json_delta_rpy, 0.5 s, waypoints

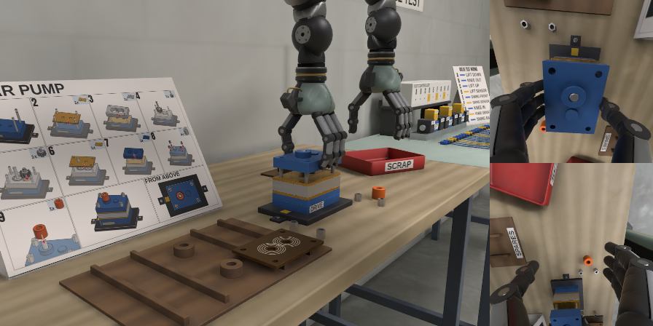R 414 -236 142, 0 0 -100, -100 1 0, 103, tips 0 -61 145, 23 59 147, 0 59 147, -23 59 147. L 444 4 111, 0 0 -100, 100 -1 0, 78, tips 0 50 145, 23 -45 147, 0 -45 147, -23 -45 147. Base. Camera -32 737 287, 65 -73 -21, -75 -66 -1

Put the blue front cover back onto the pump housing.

{"right": {"position": {"x": 0.0, "y": -0.4, "z": -0.1}, "rotation": {"roll": -0.1, "pitch": 0.0, "yaw": 0.0}, "thumb": {"thumb_x": 0.0, "thumb_y": -0.5, "thumb_z": -0.1}, "index": {"index_x": 0.0, "index_y": -0.1, "index_z": -0.1}, "middle": {"middle_x": 0.0, "middle_y": -0.1, "middle_z": -0.1}, "ring": {"ring_x": 0.0, "ring_y": -0.1, "ring_z": -0.1}}, "left": {"position": {"x": -0.1, "y": 0.5, "z": -17.6}, "rotation": {"roll": -0.1, "pitch": 0.0, "yaw": 0.0}, "grip": 0.50, "thumb": {"thumb_x": 0.0, "thumb_y": -36.1, "thumb_z": -6.0}, "index": {"index_x": 0.0, "index_y": 20.4, "index_z": -2.2}, "middle": {"middle_x": 0.0, "middle_y": 20.4, "middle_z": -2.2}, "ring": {"ring_x": 0.0, "ring_y": 20.4, "ring_z": -2.2}}, "base": {"forward": -0.1, "left": -0.1, "turn_left": 0.0}}
